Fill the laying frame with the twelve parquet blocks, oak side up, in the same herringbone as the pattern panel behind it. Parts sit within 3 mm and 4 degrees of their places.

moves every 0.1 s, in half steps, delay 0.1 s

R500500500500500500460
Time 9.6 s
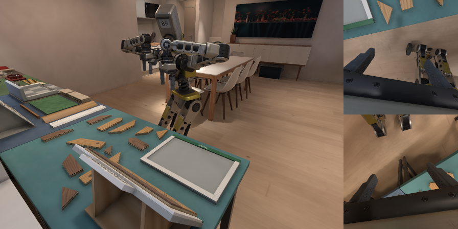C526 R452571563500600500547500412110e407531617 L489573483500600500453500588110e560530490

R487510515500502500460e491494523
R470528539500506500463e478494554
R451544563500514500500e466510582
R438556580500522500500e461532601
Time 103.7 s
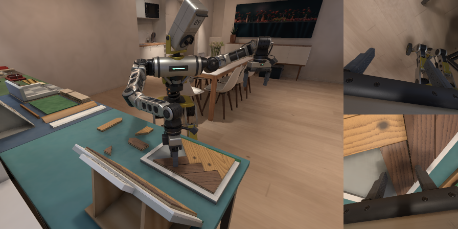C526 R497626393502599489514489402062e447575453 L610573485500600500401500486110e628532554

R501500488
hold
R495482505
R484450518500502500500
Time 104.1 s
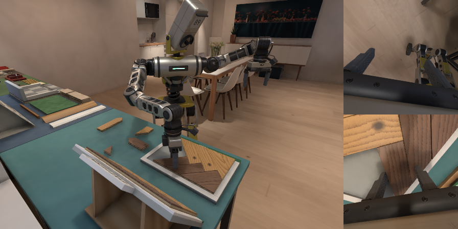C526 R497626391502599489514489402062e449574452 L610573485500600500401500486110e628532553

R460440537502514501500
R432460564502534501500
R414482582504550501500e394530528
R409492586504564499500e396528535
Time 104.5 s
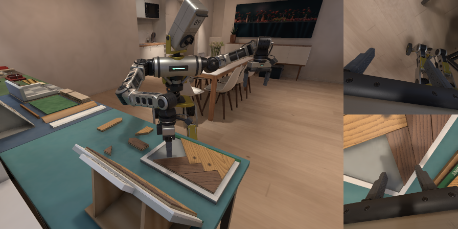C526 R489617399501599489503489401062e436573453 L610573485500600500401500486110e628532553

R411498587504572499500e395504539
R410502591506574500500e394486545
R407504592506574500500e400486553
R405506592507576498500
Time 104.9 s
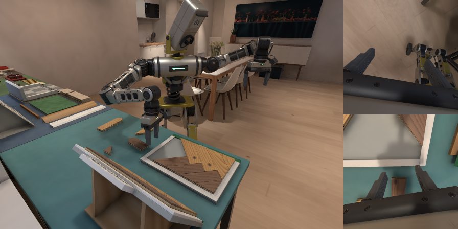C526 R470615417497600491455491411062e414575462 L610573485500600500401500486110e628532553

R406504590505576497500
R407502592505574497500
R410502595505574497500
R410504595505576497500
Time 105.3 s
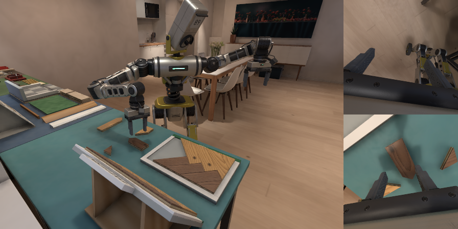C526 R451616436496600496416494447062e393574477 L610573485500600500401500486110e628532553

R409506593503576497500
R412508591503574497500
R415508588501574496500
R413506585501574496500
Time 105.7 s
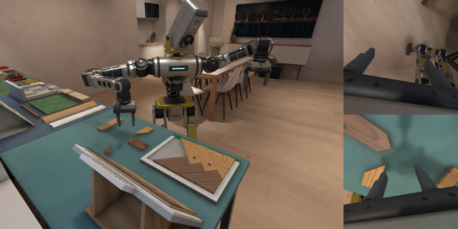C526 R432617456497600500400497499062e377561502 L610573485500600500401500486110e628532553

R409502584501568496500
R410498582501556498500
R418496576500540500500
R434496564500522500500
